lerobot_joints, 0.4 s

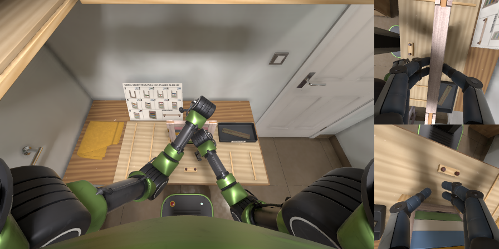R joints -27 -5 98 -27 -99 -90, 379 -93 164, -17 17 -97, -36 91 22, 20, tips 0 -19 146, 12 18 147, -12 18 146. L joints -38 16 98 -29 -88 -152, 513 -23 329, -5 19 -98, 100 1 -5, 16, tips 0 16 144, 12 -17 146, -12 -17 146. Torso joints 834. Base. Head 0 60. Camera 99 -2 1042, 49 0 -87, 0 -100 0
{"right_j1.pos": -26.8, "right_j2.pos": -5.2, "right_j3.pos": 97.9, "right_j4.pos": -27.4, "right_j5.pos": -99.1, "right_j6.pos": -89.9, "right_grip.pos": 16, "right_thumb_x.pos": 0.0, "right_thumb_y.pos": -19.0, "right_thumb_z.pos": 145.6, "right_index_x.pos": 11.5, "right_index_y.pos": 18.0, "right_index_z.pos": 146.5, "right_middle_x.pos": -11.5, "right_middle_y.pos": 17.6, "right_middle_z.pos": 146.4, "left_j1.pos": -37.6, "left_j2.pos": 16.4, "left_j3.pos": 97.8, "left_j4.pos": -29.3, "left_j5.pos": -88.4, "left_j6.pos": -152.1, "left_grip.pos": 13, "left_thumb_x.pos": 0.0, "left_thumb_y.pos": 15.7, "left_thumb_z.pos": 144.0, "left_index_x.pos": 11.5, "left_index_y.pos": -17.2, "left_index_z.pos": 145.9, "left_middle_x.pos": -11.5, "left_middle_y.pos": -17.5, "left_middle_z.pos": 145.6, "t1.pos": 833.6, "forward.pos": 0.0, "left.pos": 0.0, "turn_left.pos": 0.0, "pan.pos": 0.0, "tilt.pos": 60.3}

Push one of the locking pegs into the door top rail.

{"right_j1.pos": -51.6, "right_j2.pos": -1.6, "right_j3.pos": 81.6, "right_j4.pos": -35.5, "right_j5.pos": -96.6, "right_j6.pos": -66.0, "right_grip.pos": 16, "right_thumb_x.pos": 0.0, "right_thumb_y.pos": -19.3, "right_thumb_z.pos": 145.7, "right_index_x.pos": 11.5, "right_index_y.pos": 18.3, "right_index_z.pos": 147.1, "right_middle_x.pos": -11.5, "right_middle_y.pos": 17.7, "right_middle_z.pos": 147.1, "left_j1.pos": -37.5, "left_j2.pos": 16.2, "left_j3.pos": 97.8, "left_j4.pos": -29.3, "left_j5.pos": -88.3, "left_j6.pos": -152.1, "left_grip.pos": 1, "left_thumb_x.pos": 0.0, "left_thumb_y.pos": -2.4, "left_thumb_z.pos": 136.0, "left_index_x.pos": 11.5, "left_index_y.pos": 1.4, "left_index_z.pos": 138.2, "left_middle_x.pos": -11.5, "left_middle_y.pos": -1.1, "left_middle_z.pos": 139.7, "t1.pos": 833.4, "forward.pos": 0.0, "left.pos": 0.1, "turn_left.pos": 0.0, "pan.pos": 0.1, "tilt.pos": 60.3}
